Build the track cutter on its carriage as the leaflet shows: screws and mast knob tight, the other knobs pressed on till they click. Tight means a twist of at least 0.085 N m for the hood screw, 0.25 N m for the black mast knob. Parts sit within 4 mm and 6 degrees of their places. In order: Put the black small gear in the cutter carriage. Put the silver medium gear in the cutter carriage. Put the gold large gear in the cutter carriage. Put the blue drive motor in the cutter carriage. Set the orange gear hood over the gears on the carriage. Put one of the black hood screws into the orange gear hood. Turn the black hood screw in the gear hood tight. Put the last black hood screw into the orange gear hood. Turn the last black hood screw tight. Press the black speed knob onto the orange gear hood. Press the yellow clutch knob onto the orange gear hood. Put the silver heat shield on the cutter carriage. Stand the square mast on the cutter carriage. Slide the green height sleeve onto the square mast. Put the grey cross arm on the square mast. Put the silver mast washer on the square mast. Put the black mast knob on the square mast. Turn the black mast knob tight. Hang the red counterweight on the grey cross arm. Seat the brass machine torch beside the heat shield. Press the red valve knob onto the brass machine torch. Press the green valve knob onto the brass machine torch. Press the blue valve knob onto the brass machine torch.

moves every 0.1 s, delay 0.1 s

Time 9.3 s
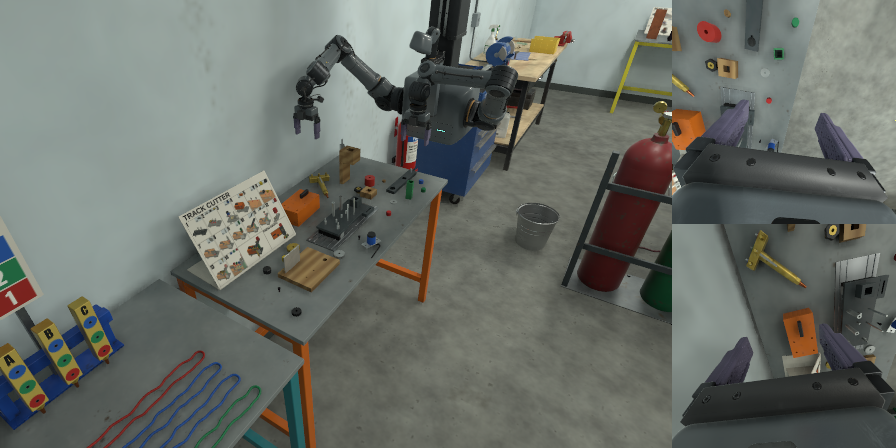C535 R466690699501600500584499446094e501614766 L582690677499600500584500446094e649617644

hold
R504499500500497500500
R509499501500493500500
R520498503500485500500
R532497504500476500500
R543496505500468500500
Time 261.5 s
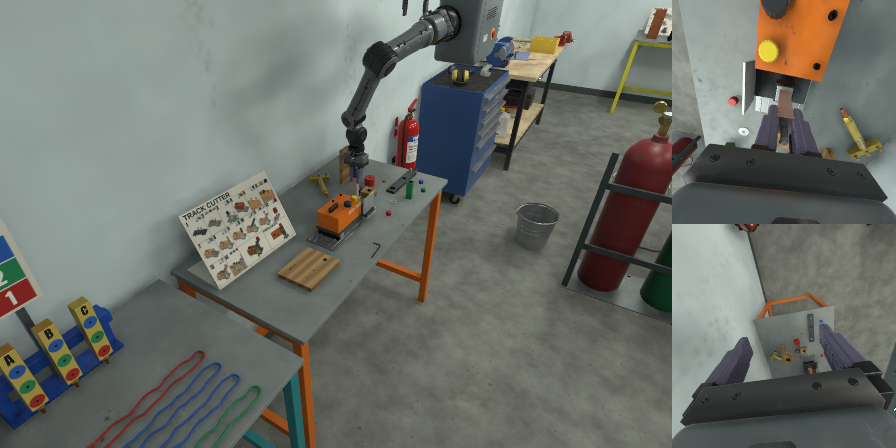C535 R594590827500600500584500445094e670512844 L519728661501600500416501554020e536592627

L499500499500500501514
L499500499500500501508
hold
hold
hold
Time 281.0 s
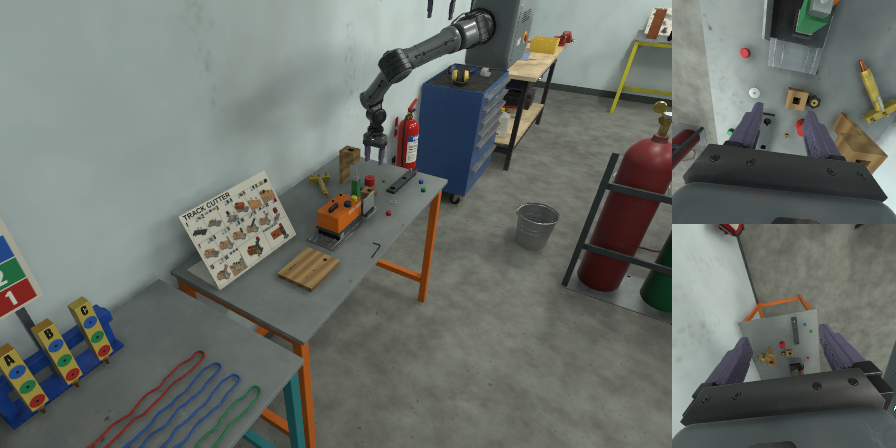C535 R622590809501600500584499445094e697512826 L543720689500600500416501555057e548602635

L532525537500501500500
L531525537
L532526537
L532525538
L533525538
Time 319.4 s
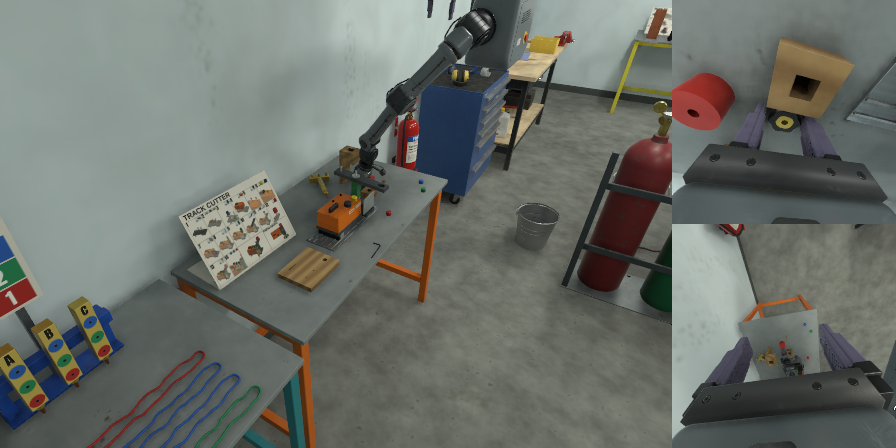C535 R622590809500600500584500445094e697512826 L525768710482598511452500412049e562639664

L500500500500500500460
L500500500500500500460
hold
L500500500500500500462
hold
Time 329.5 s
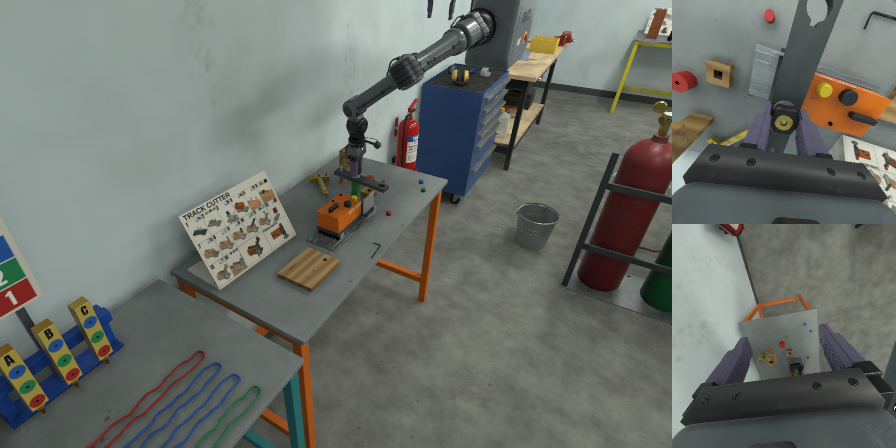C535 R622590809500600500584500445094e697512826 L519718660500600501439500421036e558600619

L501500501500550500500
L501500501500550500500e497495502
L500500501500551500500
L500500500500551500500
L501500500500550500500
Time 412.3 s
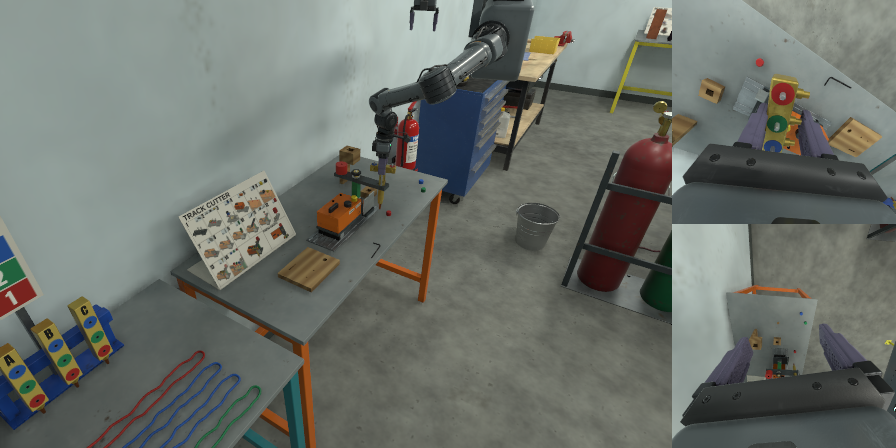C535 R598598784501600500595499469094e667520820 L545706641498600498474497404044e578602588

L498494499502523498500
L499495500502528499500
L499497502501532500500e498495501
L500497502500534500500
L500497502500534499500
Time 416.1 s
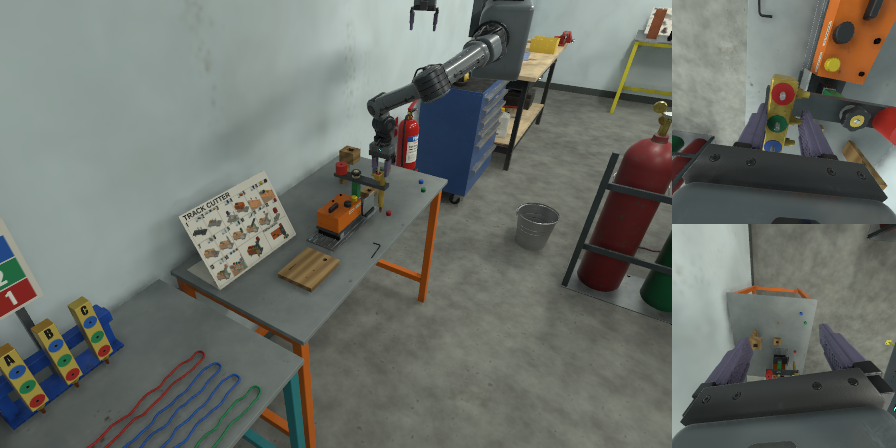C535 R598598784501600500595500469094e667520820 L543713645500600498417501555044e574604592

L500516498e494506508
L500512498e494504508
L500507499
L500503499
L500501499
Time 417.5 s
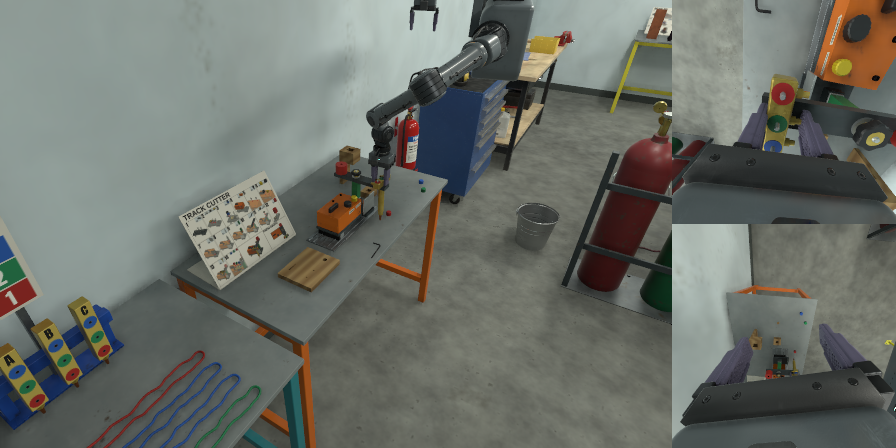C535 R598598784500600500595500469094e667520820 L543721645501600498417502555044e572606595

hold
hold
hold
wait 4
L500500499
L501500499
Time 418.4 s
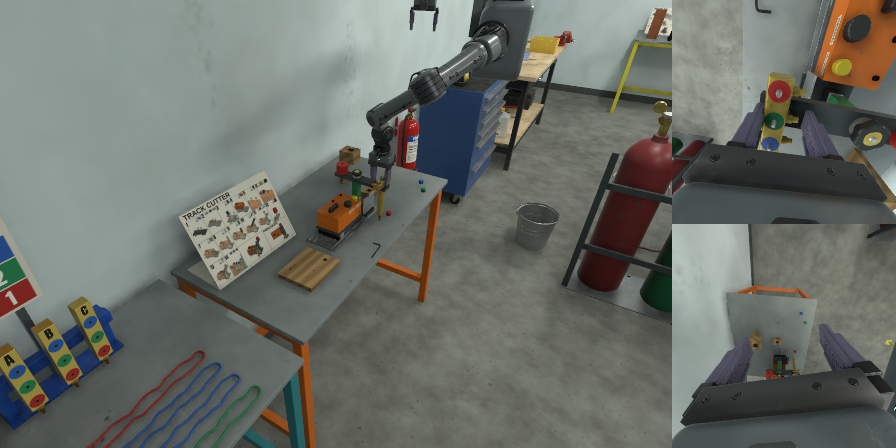C535 R598598784500600500595500469094e667520820 L543721645501600498417502555053e572606595

L501500499
hold
hold
R500505502 L500497500
R500512504 L500492500
R500524507 L500483500
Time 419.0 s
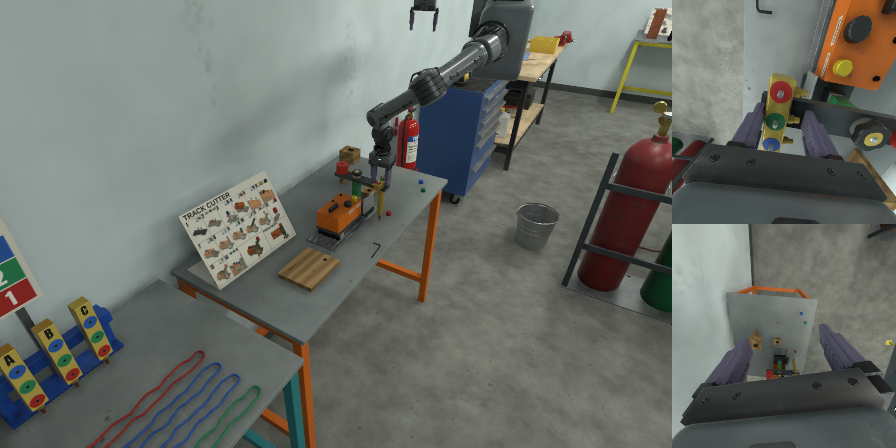C535 R598599784500600500595500469094e667520820 L543720645501600498417502555053e572606594

R500534510 L500475500
R501543513 L500471500499503499500
R501549515 L502472501498509497500
R501551516 L503479503498517496500
R501551516e484523517 L505488504497525495500
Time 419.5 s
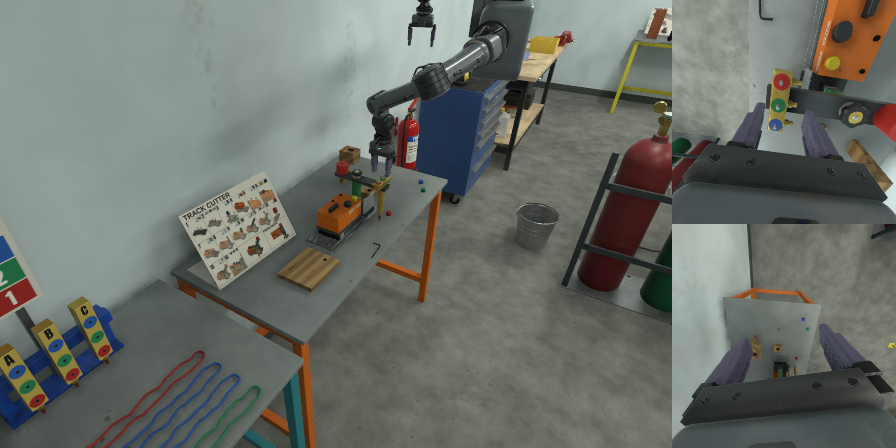C535 R598622791501600500595499469094e660530829 L544706645503600496422505563053e573600592

R501551516 L507496505496533493500
R501551516 L507501506496539492500e483498519
R501551517 L507503505496541492500
R501551517 L507503505495541492483e481496524
R501546515 L507503506495541492500e481493525
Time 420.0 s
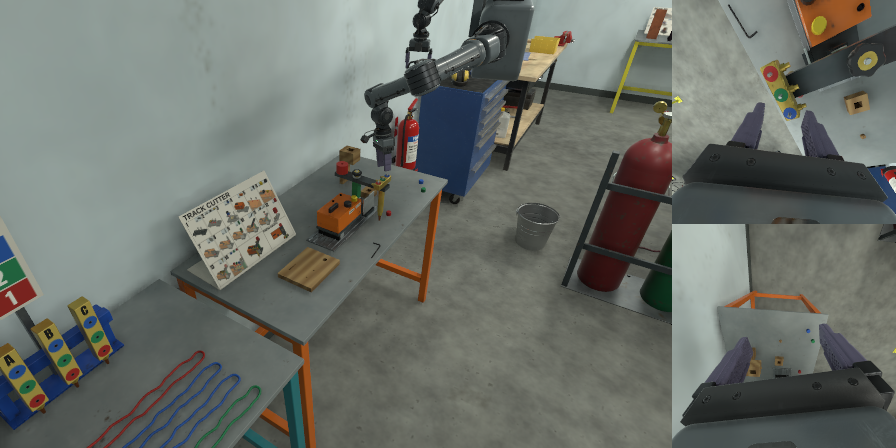C535 R599648799501600500595499469094e652540835 L547705647509599486473516595053e567600599

R500537512 L506502506495540492500e481490527
R500525508 L506502505495540492500e483492527
R501515505 L506502505496541492500e486496526
R501506502 L506503505496541492500
R500502500 L505503505495540492500
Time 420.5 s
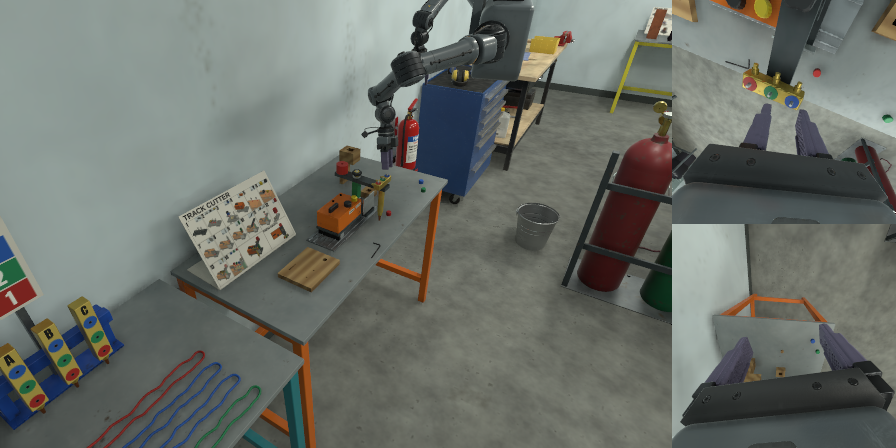C535 R599666805501600500595499469094e646549839 L551706650506595470550523583036e557596613

L505503506495540492500
L505502508496541492500
L505502507495541492500
L504503507495541492500
L504503508496541492500e495498517
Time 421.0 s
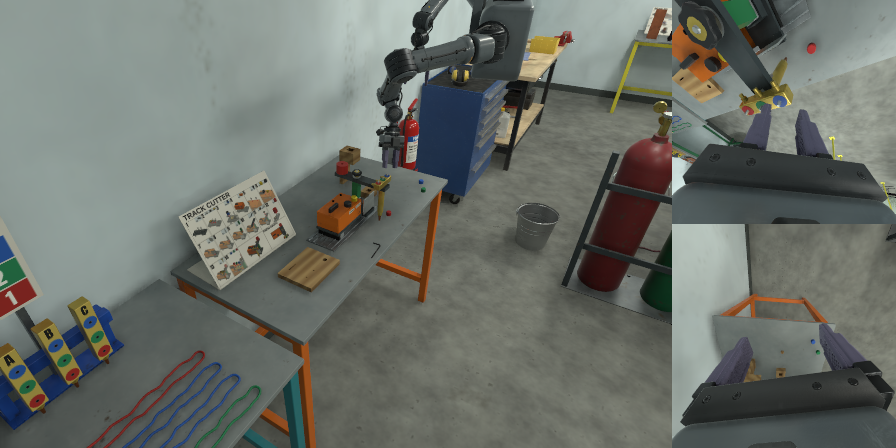C535 R599666805501600500595500469094e646550839 L554708654491592461598515513036e552597627

R500500500 L504504507496539492500
L504508507496534493500
L504513506497527494500e500510508
L503520504498518496500e502517504
L501527502499510498500e502519506
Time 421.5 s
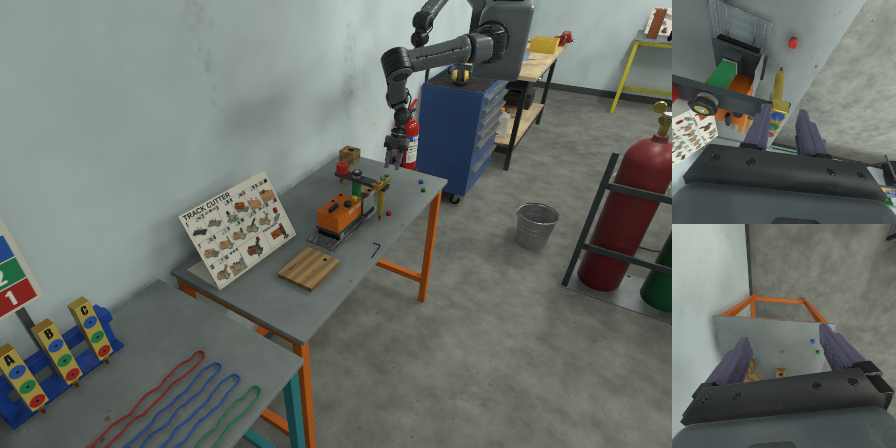C535 R599666805501600500595499469094e646550839 L556712657480591464589502454036e551598632

L501532501500505499500e503521505
L499534501e508530498
L500535500e510532496
L502535499e512532496
L501535500e512530497
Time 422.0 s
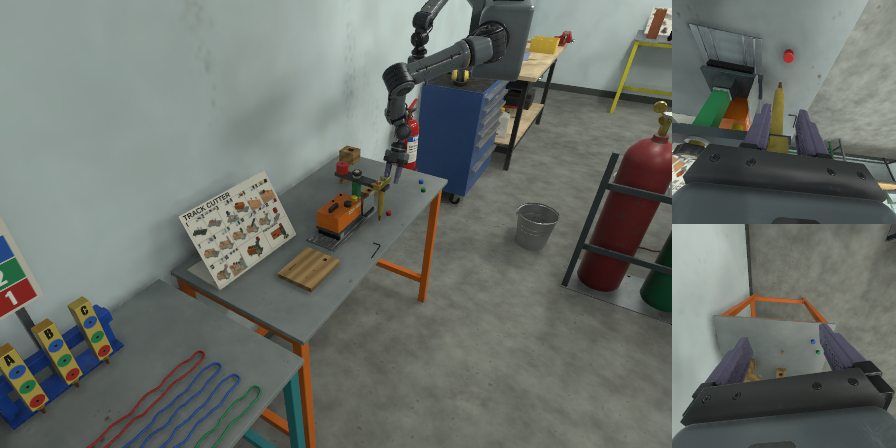C535 R599666805501600500595499469094e646550839 L557731657478591465584499446036e556616633

L501535499e510525503
L500534500e508521508
L499533501e510522506
L500532499e513523502
L501528499e511520503
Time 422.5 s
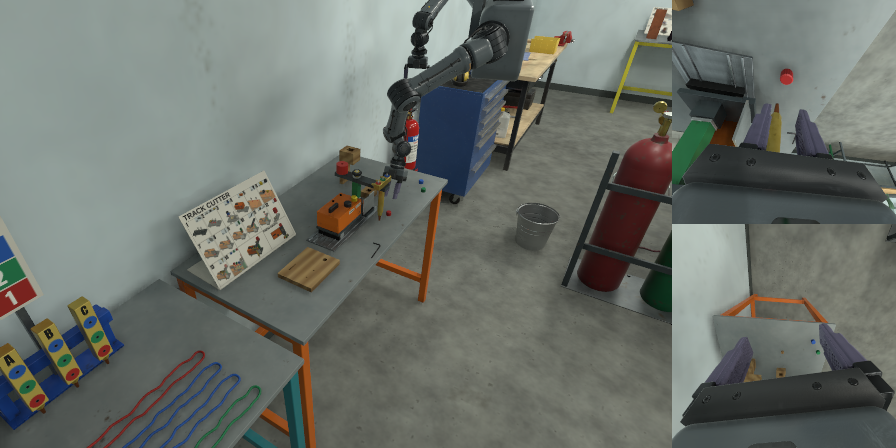C535 R599666805501600500595500469094e646550839 L557750657478591465584499446036e562629635

L500520500
L500511501
L499504500
hold
hold
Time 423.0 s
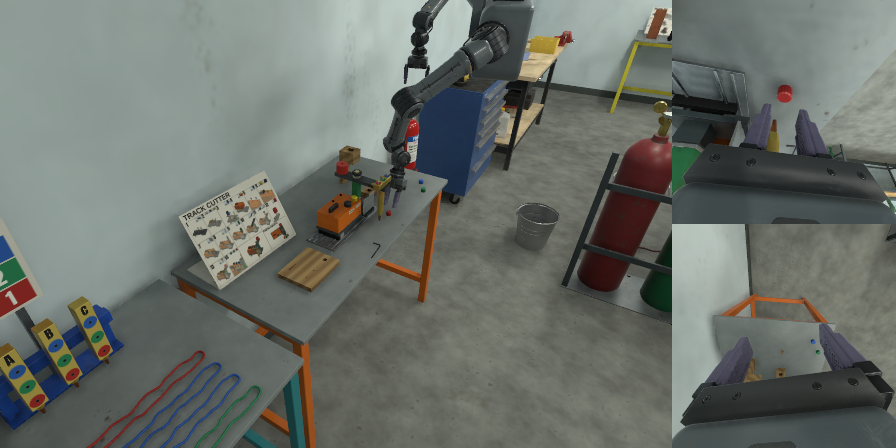C535 R599666805500600500595500469094e646550839 L557758657478591465584499446036e564633637

hold
L500503500
L500506500
L500511500
L499516500
L499517500500500501500
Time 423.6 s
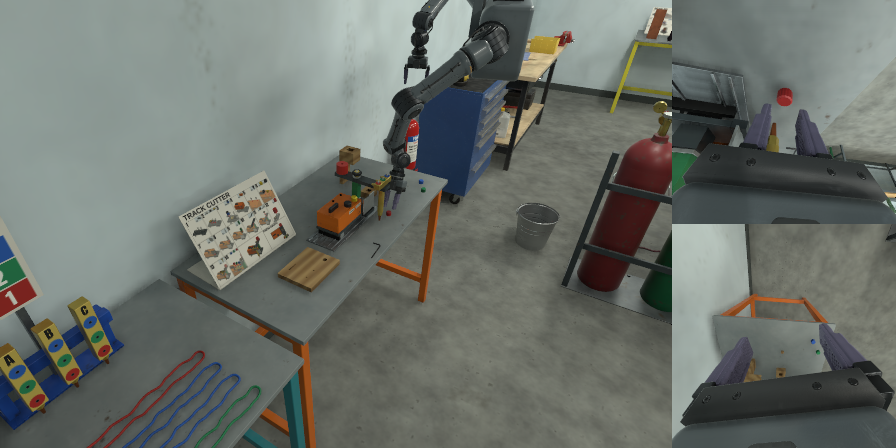C535 R599666805500600500595500469094e646550839 L557761657478591465584499446036e564635638

L499515500
L500511500
L500507500
hold
hold
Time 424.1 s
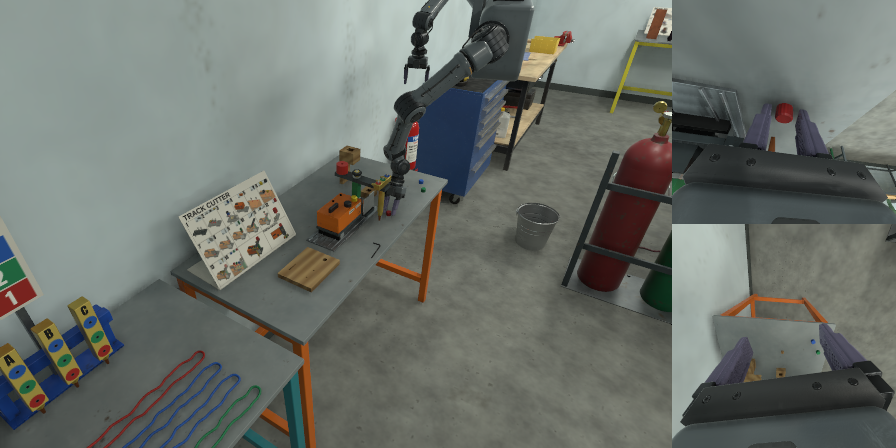C535 R599666805501600500595500469094e646550839 L556768657477591465584500446036e567639642

L499500501500500500464
hold
L500500500
hold
hold
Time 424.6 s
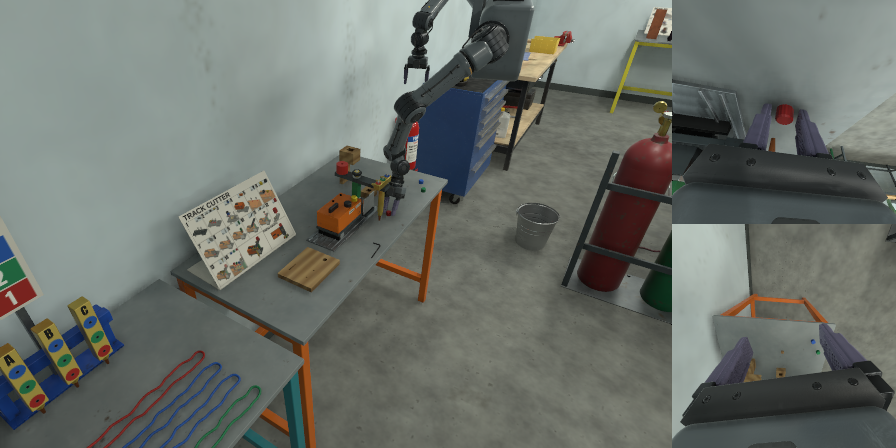C535 R599666805500600500595500469094e646550839 L556768657477591465584500446036e567639642

hold
hold
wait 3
L500496500
L500490500
L500481500
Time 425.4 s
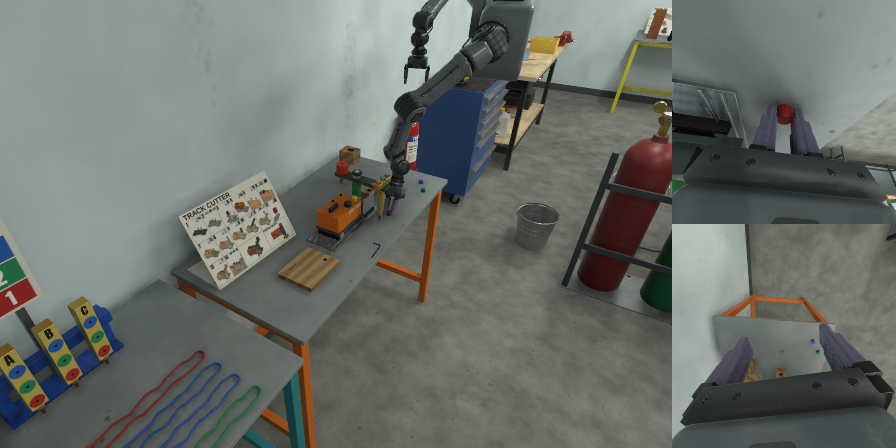C535 R599666805501600500595500469094e646550839 L556767657477591465584500446022e567639642

L500473500
L500465500
L500459500
L499457500
L499458500
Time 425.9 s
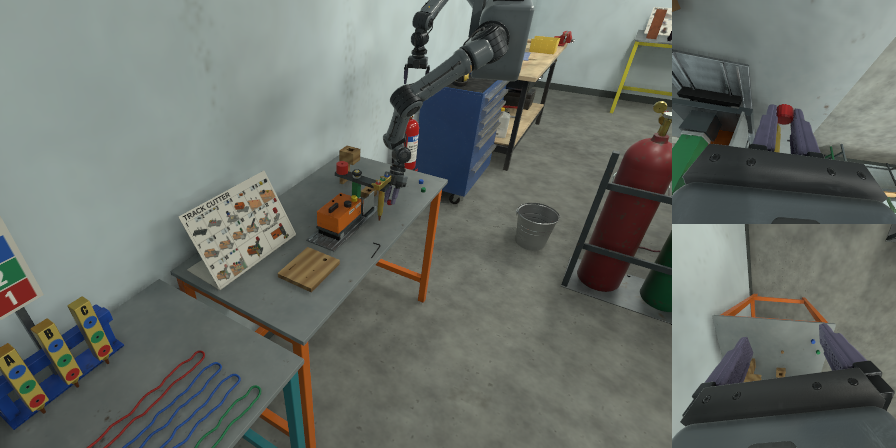C535 R599666805500600500595500469094e646550839 L556749657477591466584500446022e561627632

L500458500
L500458500
L500458499
L500458499e492474493
L499458498e488465500
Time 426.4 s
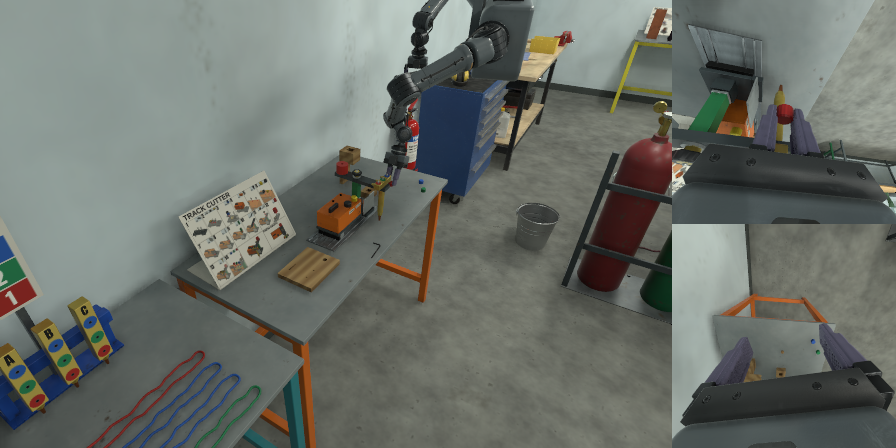C535 R599666805500600500595500469094e646550839 L556728657477591466584501446022e558617626

L497459497e488461502
L494464490e494465491
L490472483500500500500
L483480473
L477486466
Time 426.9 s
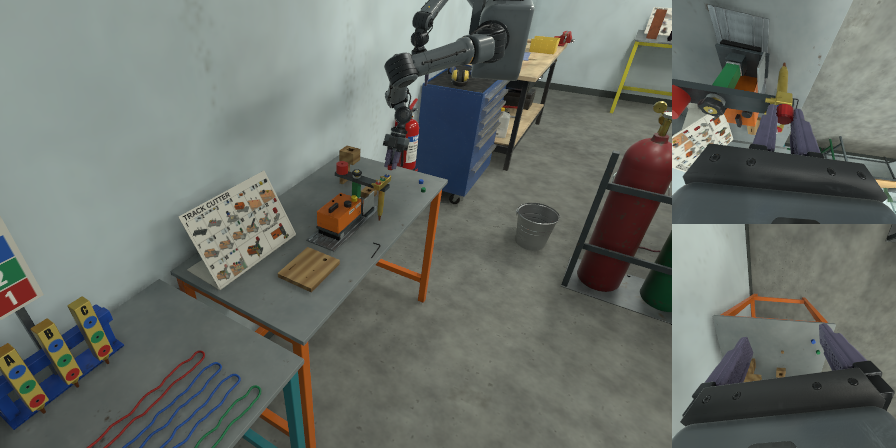C535 R599666805500600500595500469094e646550839 L554707653477591466584501446022e554599621

L476491463
L478496466500501501500
L483503475
L489508484
L495511493
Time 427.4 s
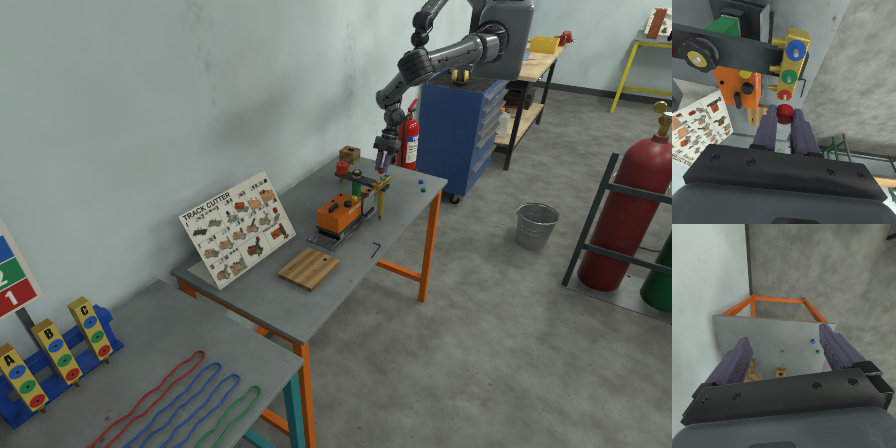C535 R599666805500600500595500469094e646550839 L542704635476591466583501445022e563593603

L498512498
L500510500
L500506501
hold
hold
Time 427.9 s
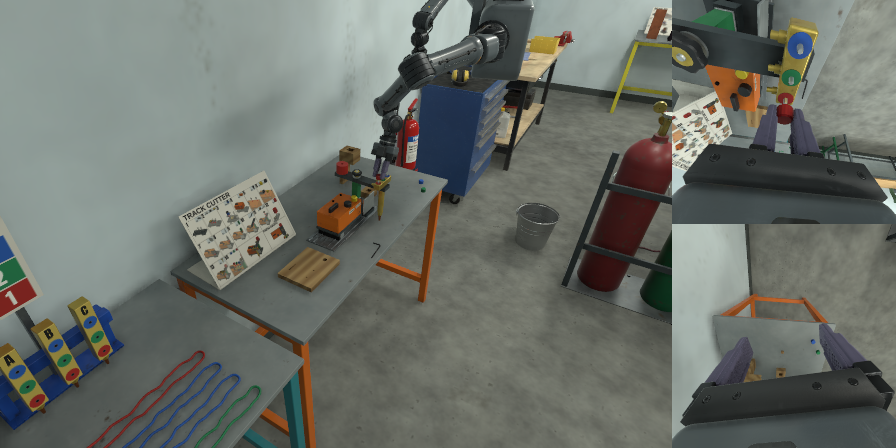C535 R599666805500600500595500469094e646550839 L541709634476591466583501445022e563596603

hold
L500501500
L500502500499500501500
L500503500
L499504500499500501500
L499505500
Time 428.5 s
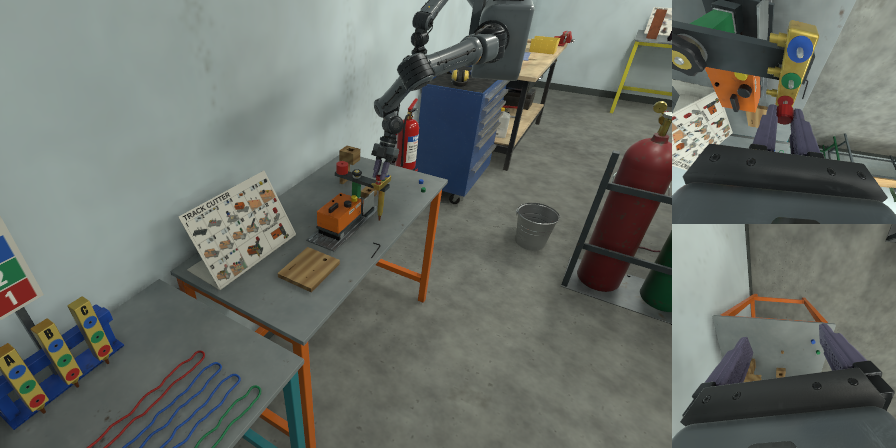C535 R599666805501600500595500469094e646550839 L541710634475590465583502445022e563596604

L500506500
L500506500
L500505500
L500505500
L500505500
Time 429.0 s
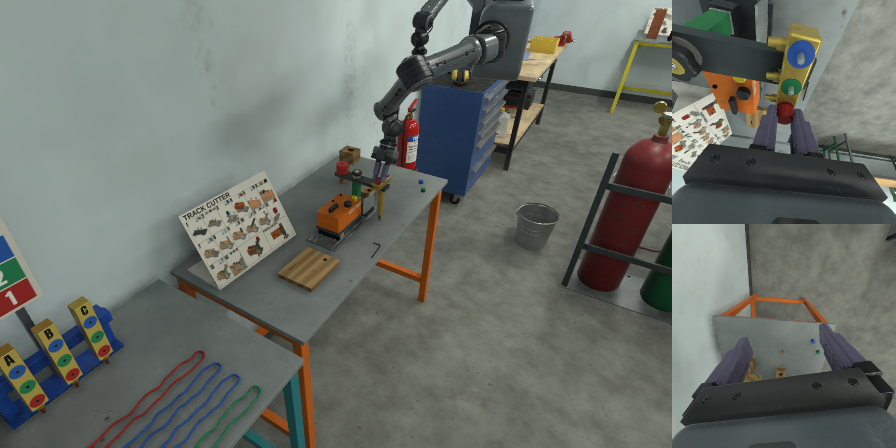C535 R599666805500600500595500469094e646550839 L540713634475590465583502445022e562598605

L500506500
L500507500
L500507500
L501500501
hold
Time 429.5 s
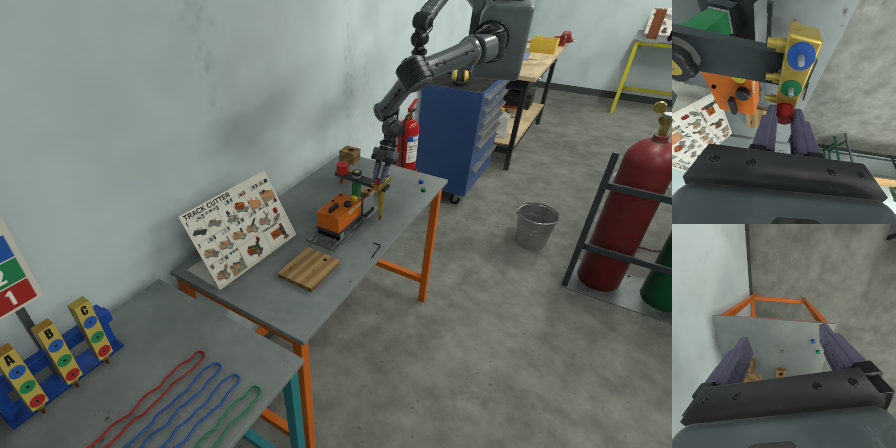C535 R599666805500600500595500469094e646550839 L540713634474590464583502445022e562598605

hold
hold
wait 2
L500501500500500500515
L500501500500500500509
hold
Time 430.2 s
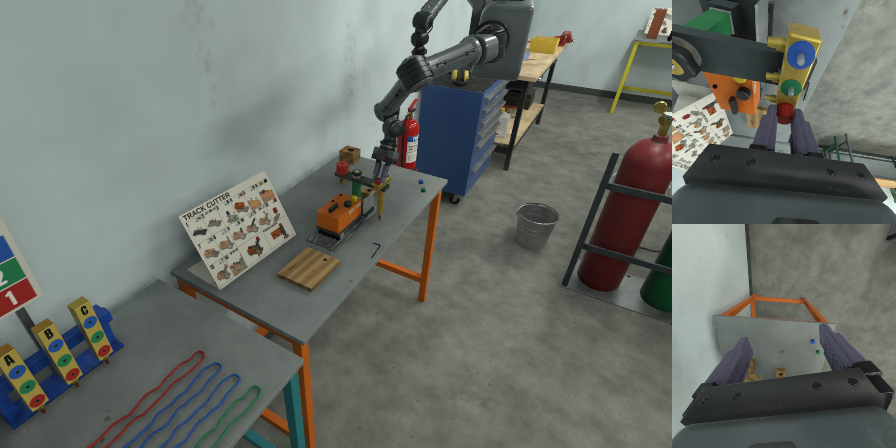C535 R599666805500600500595500469094e646550839 L540713634474590465583503445023e562598605

hold
hold
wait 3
L500496500
L500492500
L499486500
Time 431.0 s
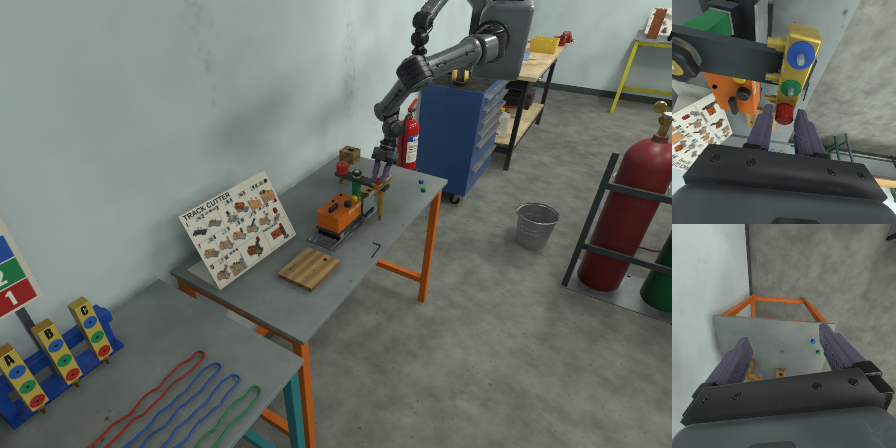C535 R599666805500600500595500469094e646550839 L540712634474590465583502445031e563598605

L500480501
L502477503
L506480507501500499500
L513491515502500498500
L519503523503499497500
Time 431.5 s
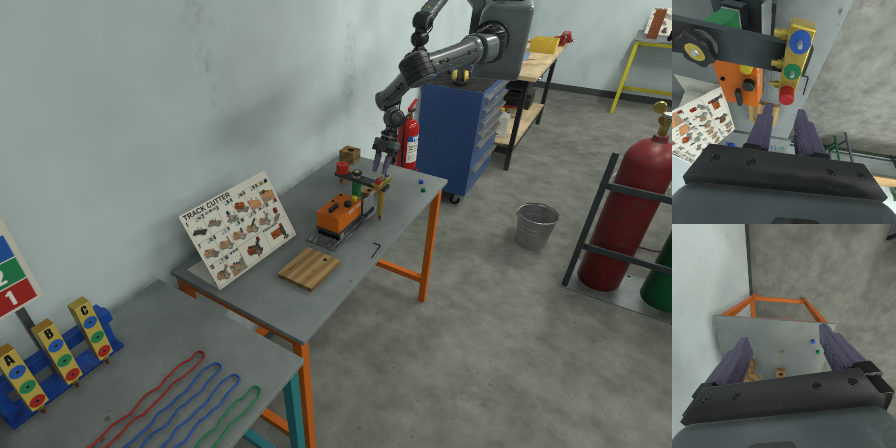C535 R599666805500600500595500469094e646550839 L542702636475591466583503445031e563594603

L526513532504499497500
L531520536505500496505
L533523538505500496500e487518531
L533523539505500496500
L532524539505500496500
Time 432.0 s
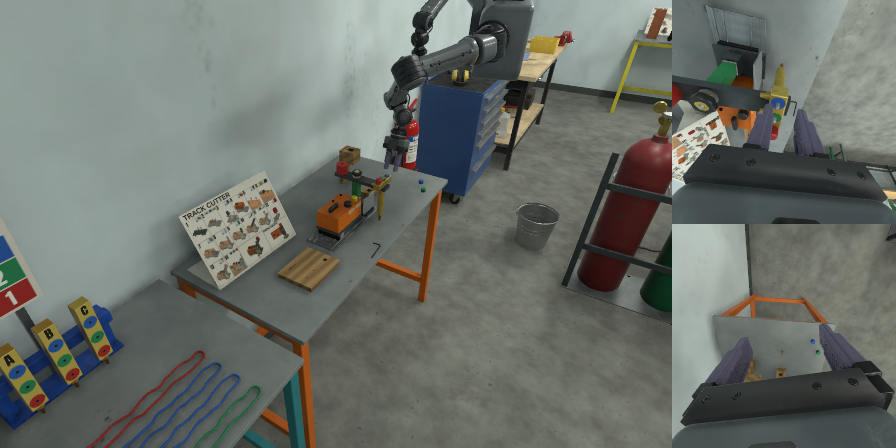C535 R599666805501600500595499469094e646550839 L556710652480594472584502445031e558600614

L532524538506500496500
L532523539506500496500
L532523538506500496500
L532523538506500496500
L533523538505500496500
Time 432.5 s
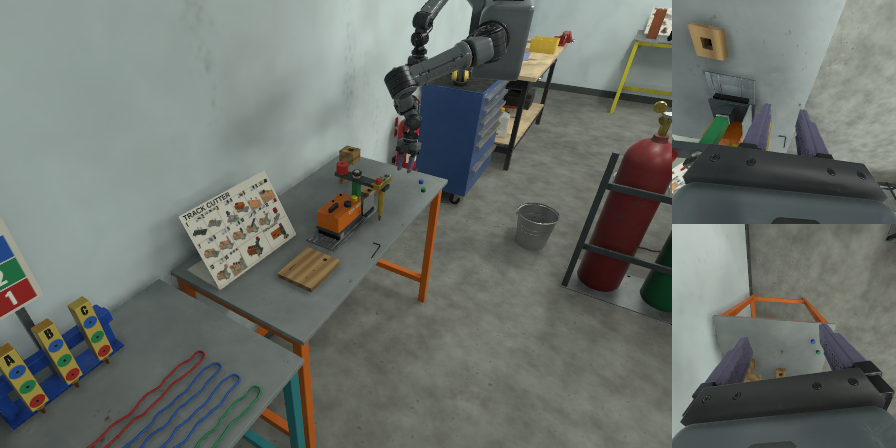C535 R599666805501600500595500469094e646550839 L574723674487598482584501446036e555614631

L532523538505500496500
L532523538506500496500
L532523537506500497500
L532523538506500497500
L530523536505500496500
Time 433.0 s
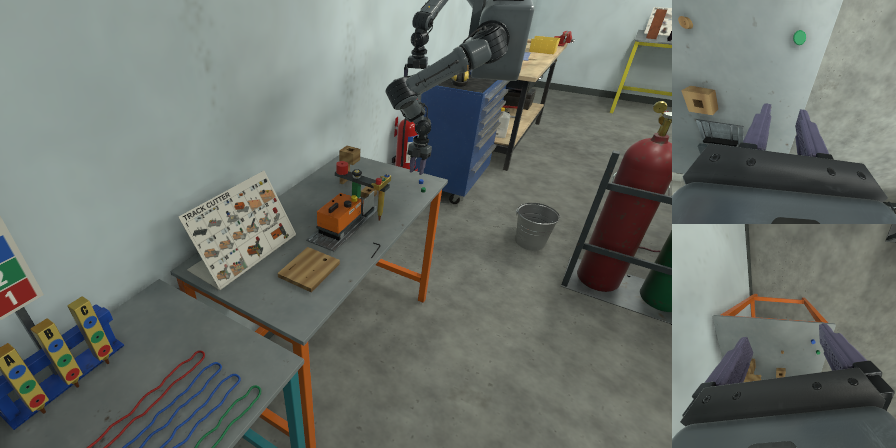C535 R599666805501600500595499469094e646550839 L592736694495600492584500446036e560628647

L526524531505500497500
L519526523504500498500
L513528514
L505527507501500499500
L502525502
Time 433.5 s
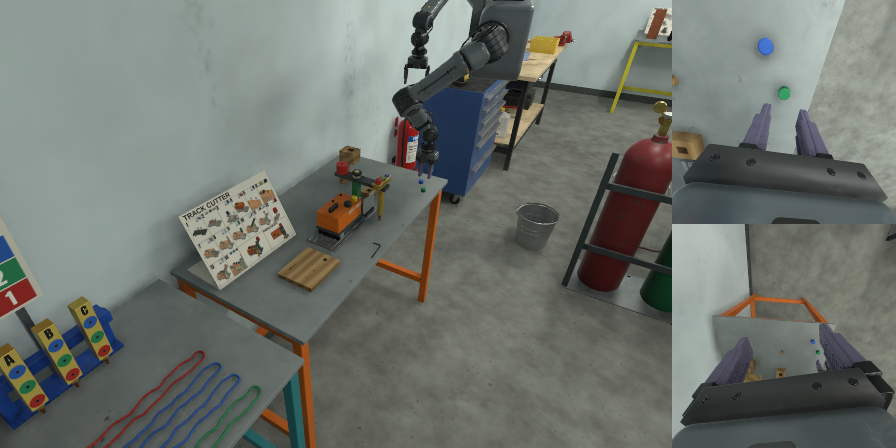C535 R599666805501600500595499469094e646550839 L605752710500600499584500446036e569641659

L499518499
L500510500
L499505500
hold
hold
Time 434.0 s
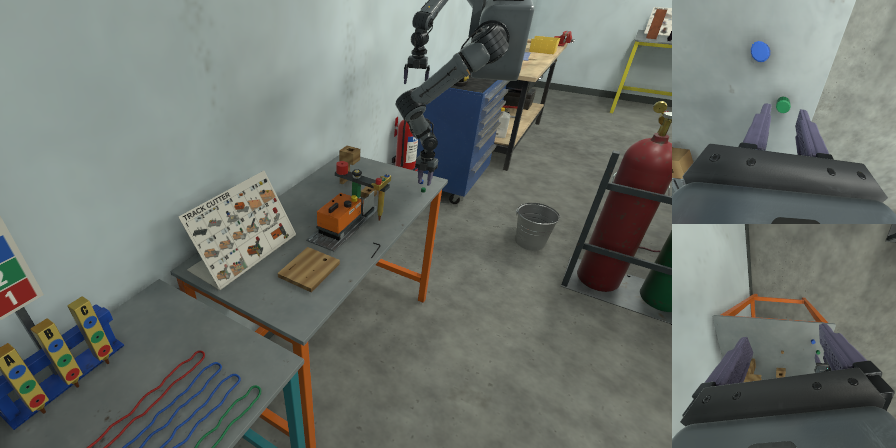C535 R599666805501600500595500469094e646550839 L605759710500600499584499446036e571643660

hold
L500502499
L500506499
L500512500
L500516500
L500517500
